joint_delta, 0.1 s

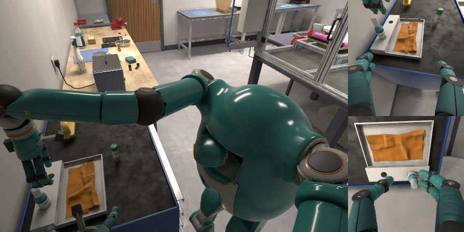R joints 124 -4 114 56 78 99 76, 586 -198 150, 0 0 -100, 20 98 0, 50, tips 0 -34 146, 12 33 147, -12 33 147. L joints 80 45 -52 83 -66 61 -141, 530 -23 106, 1 -80 -61, -99 7 -11, 126, tips 0 75 145, 12 -74 146, -12 -74 147. Torso joints 480. Base. Camera 472 309 619, -42 -69 -60, -85 53 -1

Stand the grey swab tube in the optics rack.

R523455495621490499426499t500501500i500499500m500500500 Lt500500500i500501500m500500499 B500500500
